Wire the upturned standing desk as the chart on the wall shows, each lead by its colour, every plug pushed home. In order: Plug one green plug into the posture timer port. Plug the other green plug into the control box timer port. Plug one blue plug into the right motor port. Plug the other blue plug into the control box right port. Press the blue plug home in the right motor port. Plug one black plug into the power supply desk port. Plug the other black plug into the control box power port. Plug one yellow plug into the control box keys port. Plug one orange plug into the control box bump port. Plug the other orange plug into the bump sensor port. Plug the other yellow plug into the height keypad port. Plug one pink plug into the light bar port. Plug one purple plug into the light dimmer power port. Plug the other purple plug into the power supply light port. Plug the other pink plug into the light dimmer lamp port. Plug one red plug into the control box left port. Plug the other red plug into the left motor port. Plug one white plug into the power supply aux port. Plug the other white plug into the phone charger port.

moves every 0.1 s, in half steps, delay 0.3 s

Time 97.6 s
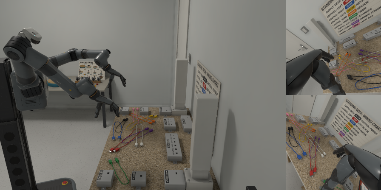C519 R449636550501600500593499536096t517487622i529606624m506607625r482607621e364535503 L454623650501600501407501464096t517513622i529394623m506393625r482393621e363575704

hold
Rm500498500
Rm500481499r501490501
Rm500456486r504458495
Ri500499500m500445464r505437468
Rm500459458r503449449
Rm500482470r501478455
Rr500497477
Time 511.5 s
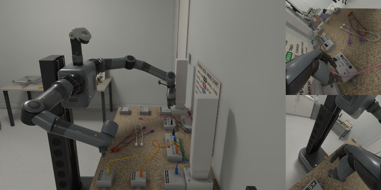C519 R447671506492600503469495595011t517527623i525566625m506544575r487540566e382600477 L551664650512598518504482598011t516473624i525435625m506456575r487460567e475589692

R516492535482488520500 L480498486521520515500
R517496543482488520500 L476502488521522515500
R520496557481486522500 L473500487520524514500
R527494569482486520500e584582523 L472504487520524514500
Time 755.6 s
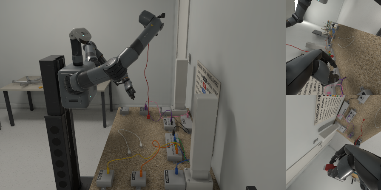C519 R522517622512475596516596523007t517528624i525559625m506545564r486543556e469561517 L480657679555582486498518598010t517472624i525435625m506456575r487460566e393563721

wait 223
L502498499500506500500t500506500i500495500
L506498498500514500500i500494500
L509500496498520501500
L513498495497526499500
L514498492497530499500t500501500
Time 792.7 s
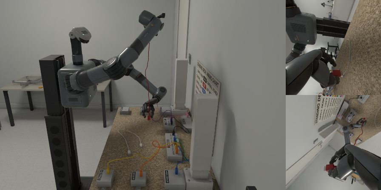C519 R522517622512475596516596523006t515529624i525559625m506545564r486543556e469560517 L510672622501569427595521521019t516478624i526429625m506456575r487460566e469603698

L500502500493500498500
hold
hold
hold
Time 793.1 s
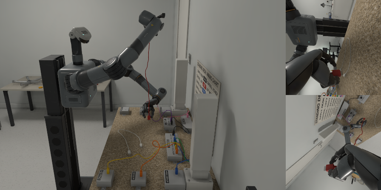C519 R522517622512475596516596523006t515529624i525559625m506545564r486543556e469560517 L510672622501564423595522520019t516478624i526429625m506456575r487460566e469605698

hold
hold
hold
hold
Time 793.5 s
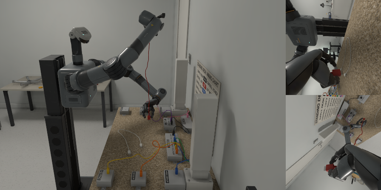C519 R522517622512475596516596523006t515529624i525559625m506545564r486543556e469560517 L510673622501563422596522519019t516478624i526429625m506456575r487460566e468606698

hold
hold
hold
hold
hold
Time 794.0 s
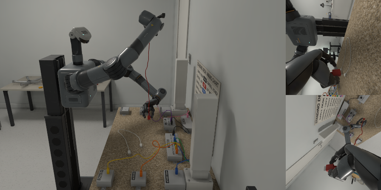C519 R522517622512475596516596523006t515529624i525559625m506545564r486543556e469560517 L510673622501563422596522519019t516478624i526429625m506456575r487460566e468606698

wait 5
L500500500498498501500
L502498499498496501500
L502498499500494500500
hold
L499498498500498500500
hold
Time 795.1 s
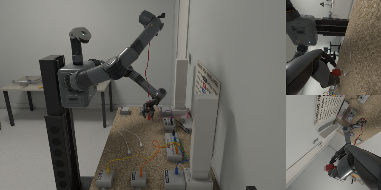C519 R522517622512475596516596523006t515529624i525559625m506545564r486543556e469560517 L510672622502562422595523521019t516478624i526429625m506456575r487460566e468606699

hold
hold
Lt501497500i500503500
Lt500494500i499506500
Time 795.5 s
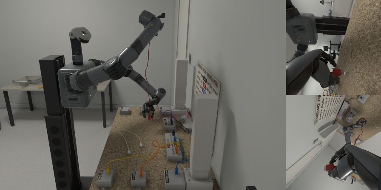C519 R522517622512475596516596523006t515529624i525559625m506545564r486543556e469560517 L510672622504562422595522523019t516478624i526429625m506456575r487460566e468606699

hold
Lt500495500i499506500
Lt500496500i499506500
Lt500496500i499506500
